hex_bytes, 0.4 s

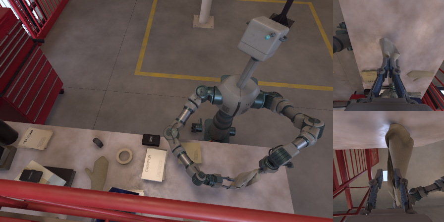R 387 1292 304, 95 29 -7, 8 0 100, 30. L 500 1117 328, 0 100 0, -12 0 -99, 2. Base. Camera 1727, -1 84 54, 100 1 0

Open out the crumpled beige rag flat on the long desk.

800800800800800800AFD800800800800800800FF1800800800
